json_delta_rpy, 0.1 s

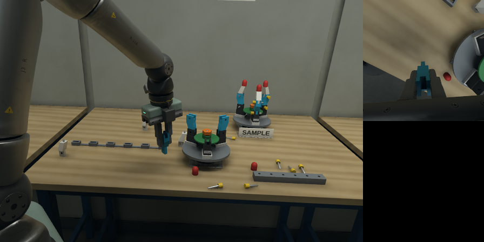R 476 73 110, 8 -1 -100, 99 -11 8, 20. Base. Camera 19 -498 465, 63 68 -37, 74 -67 3

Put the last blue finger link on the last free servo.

{"arm": {"position": {"x": 21.6, "y": -13.3, "z": 11.6}, "rotation": {"roll": -0.7, "pitch": -1.0, "yaw": -7.6}, "grip": 0.00}}
